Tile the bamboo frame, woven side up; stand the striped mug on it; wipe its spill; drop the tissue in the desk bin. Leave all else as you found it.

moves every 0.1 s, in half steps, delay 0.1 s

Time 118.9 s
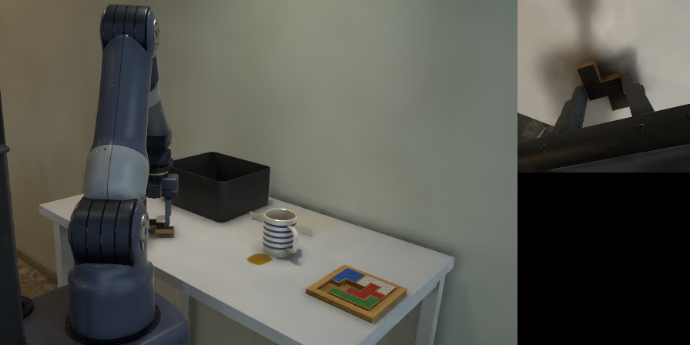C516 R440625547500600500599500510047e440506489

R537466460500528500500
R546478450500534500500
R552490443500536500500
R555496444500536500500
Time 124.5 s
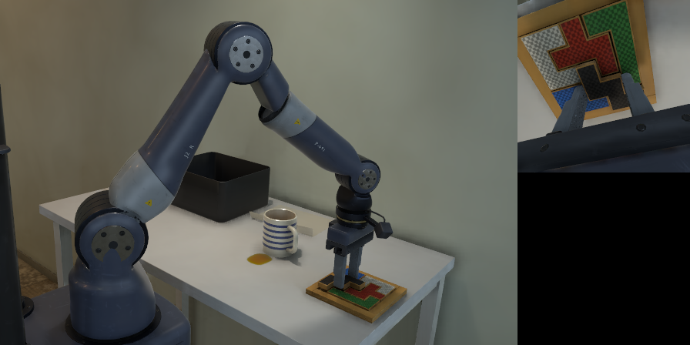C516 R551625482500600499435500424047e491510461

R497502499
hold
R500502500
R500502500
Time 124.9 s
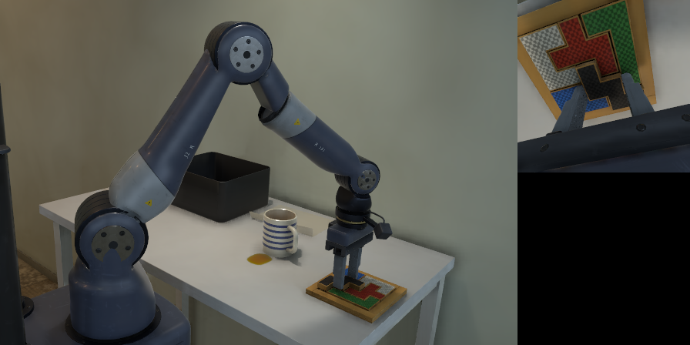C516 R551626482500600499435500424047e491510461

R499502498
R499502498
hold
R500502500
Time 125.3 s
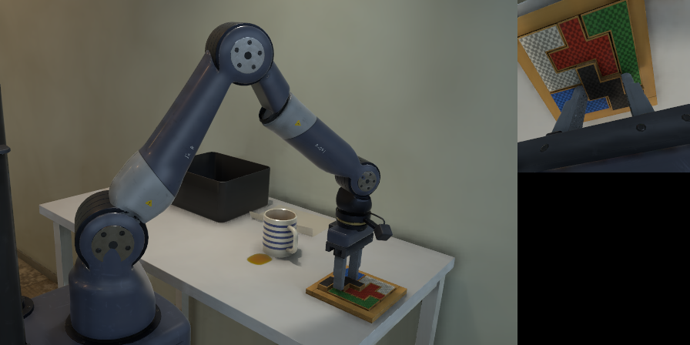C516 R551626482500600499435500424047e491511461

hold
R497502499
hold
hold
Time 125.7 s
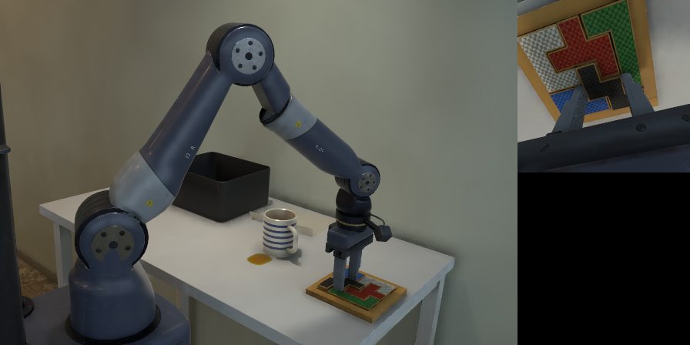C516 R551627482500600499435500424047e492511461

hold
R500500500
hold
hold
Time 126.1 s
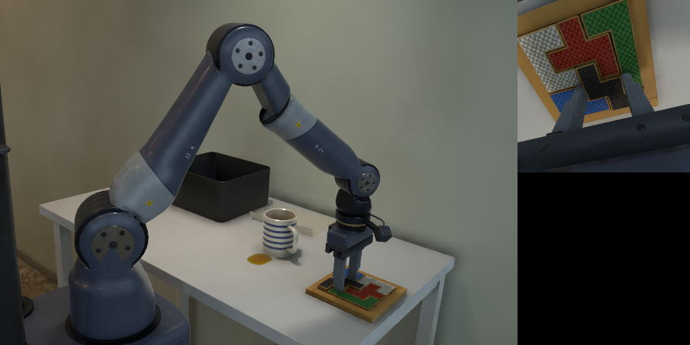C516 R551627482500600499435500424047e492511461

R500498500500500500515
R500498500500500500508
hold
R497500499
